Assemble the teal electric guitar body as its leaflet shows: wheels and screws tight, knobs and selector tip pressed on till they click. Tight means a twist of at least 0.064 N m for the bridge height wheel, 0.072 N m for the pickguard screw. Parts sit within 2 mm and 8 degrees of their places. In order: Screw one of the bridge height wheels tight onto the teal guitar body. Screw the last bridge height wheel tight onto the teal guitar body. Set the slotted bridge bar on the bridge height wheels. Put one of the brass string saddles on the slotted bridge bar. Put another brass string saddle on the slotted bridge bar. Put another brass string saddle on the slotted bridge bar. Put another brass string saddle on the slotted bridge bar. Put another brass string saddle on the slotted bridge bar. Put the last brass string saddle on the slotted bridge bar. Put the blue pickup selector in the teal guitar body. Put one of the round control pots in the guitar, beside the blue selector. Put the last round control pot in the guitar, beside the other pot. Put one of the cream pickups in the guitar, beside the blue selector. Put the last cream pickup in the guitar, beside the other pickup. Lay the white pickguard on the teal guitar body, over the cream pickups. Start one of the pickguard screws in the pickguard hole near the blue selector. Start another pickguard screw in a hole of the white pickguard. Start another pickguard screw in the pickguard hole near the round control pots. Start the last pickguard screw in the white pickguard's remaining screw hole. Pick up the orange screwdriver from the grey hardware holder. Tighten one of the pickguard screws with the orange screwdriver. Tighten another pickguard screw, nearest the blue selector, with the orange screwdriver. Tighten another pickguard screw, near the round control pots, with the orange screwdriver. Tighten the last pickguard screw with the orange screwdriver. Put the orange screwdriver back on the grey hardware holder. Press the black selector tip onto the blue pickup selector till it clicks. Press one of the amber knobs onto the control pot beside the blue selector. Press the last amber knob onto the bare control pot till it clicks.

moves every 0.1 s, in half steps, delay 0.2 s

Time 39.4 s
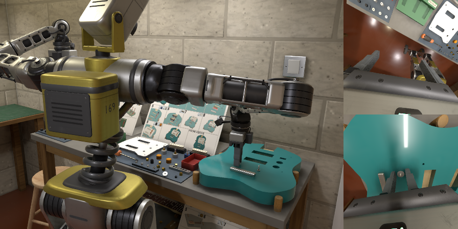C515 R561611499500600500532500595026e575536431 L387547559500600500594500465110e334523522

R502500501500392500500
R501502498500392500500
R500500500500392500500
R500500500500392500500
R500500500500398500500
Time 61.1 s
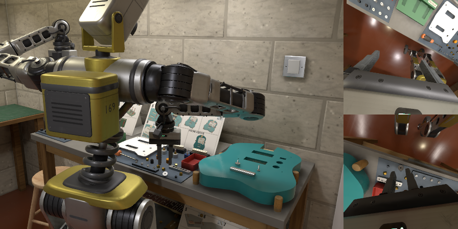C515 R494613500500600500400500506027e564553483 L387547559500600500594500465110e334523522

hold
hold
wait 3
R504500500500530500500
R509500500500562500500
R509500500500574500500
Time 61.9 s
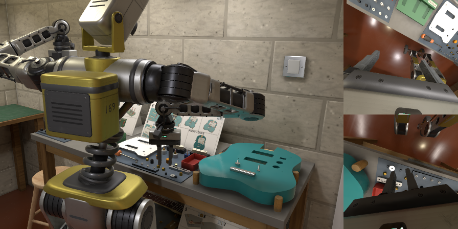C515 R494613500500600500400500507027e564553483 L387547559500600500594500465110e334523522

R508502497500574500500
R510502498500574500500
R509500500500574500500
R509500500500572500500
R510502498500572500500
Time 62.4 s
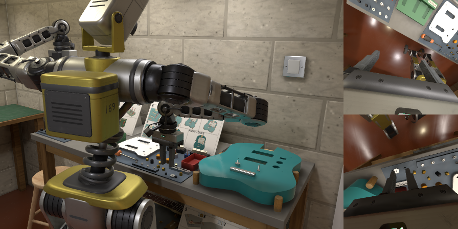C515 R497613500500600500425500566027e565556478 L387547559500600500594500465110e334523522

R510502498500574500500
R509500500500574500500
R509500500500574500500
R509502500500574500500
R507504499500574500500
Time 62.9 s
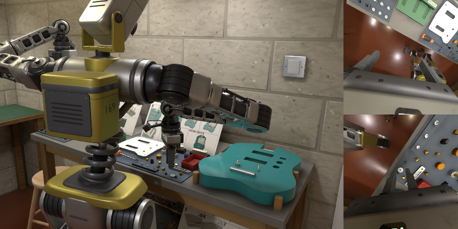C515 R499613500500600500485500599027e566560473 L387547559500600500594500465110e334523522

R507508499501568498500
R507526499501544498500
R505544498500520500500e500510485
R503548499
R500538500
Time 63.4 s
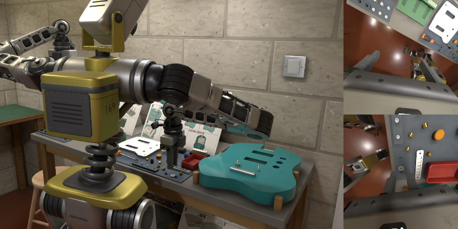C515 R501616499500600500544500590027e566564468 L387547559500600500594500465110e334523522

R498522499
R500508500500500500473
R500500500
hold
hold
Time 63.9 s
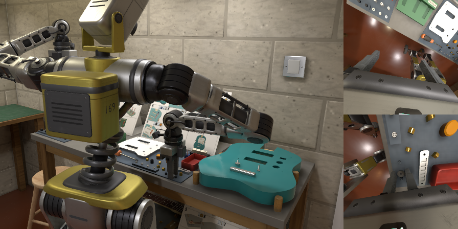C515 R502624499500600500546500589017e565566466 L387547559500600500594500465110e334523522

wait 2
R500470500
R501436503
R506412511
R517406516500496500500
R552430511500472500500
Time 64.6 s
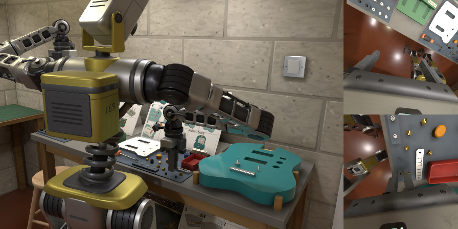C515 R502615500500600500547500589017e566563467 L387547559500600500594500465110e334523522

R588460500500446500500
R604482484500436500500
R605494471500434500500
R604500470500434500500
R603500477498436499500
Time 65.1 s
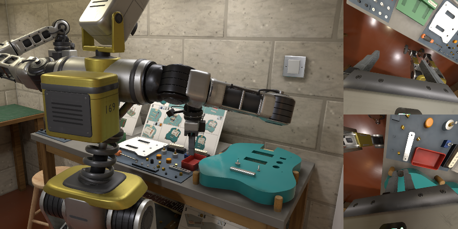C515 R521601499500600500509500600017e575548455 L387547559500600500594500465110e334523522

R605500482499434497500
R606500485501434498500
R607498487500434500500
R607498487500434500500
R607500487500434500500
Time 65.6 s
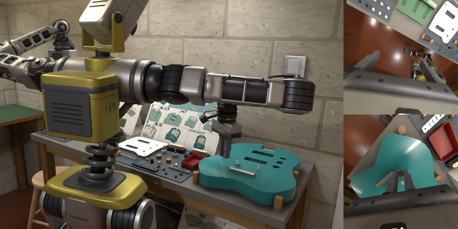C515 R550601493500600500450500587017e575533428 L387547559500600500594500465110e334523522

R602502487499436497500
R581512491499448497500
R555522494500464500500
R528518497500480500500
R509508500
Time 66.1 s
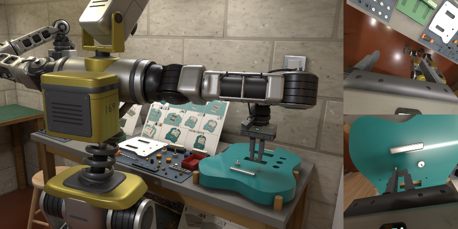C515 R576603490500600500413500549017e573528421 L387547559500600500594500465110e334523522

hold
hold
hold
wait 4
R495502491489500506500
R491506485481500509500
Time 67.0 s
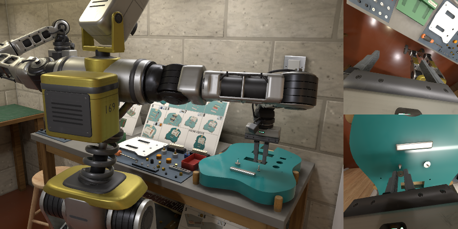C515 R578605490500600500410500544017e573529421 L387547559500600500594500465110e334523522

R496508489486500507500
R498510495494500504500
R499510497497500501500
R500508500
hold
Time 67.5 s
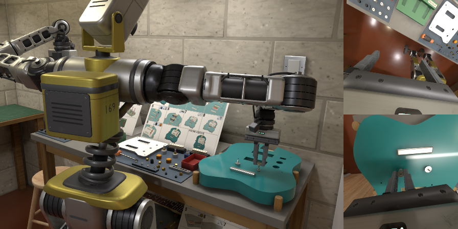C515 R577606488495599490410500544017e574531424 L387547559500600500594500465110e334523522

R500502500
hold
hold
R500506500
R500512500
R500514500
